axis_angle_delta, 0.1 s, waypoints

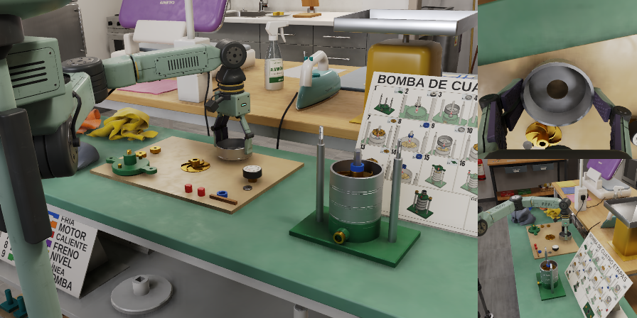R 820 49 43, 0 0 -100, -20 -98 0, 94. Base. Camera -210 -719 495, 75 55 -36, 58 -81 -4

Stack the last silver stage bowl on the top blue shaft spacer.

position: 0.0 0.0 2.8; rotation: 0.01 -1.00 -0.03 0.1; gripper: 8.4
base: 0.1 0.0 0.0
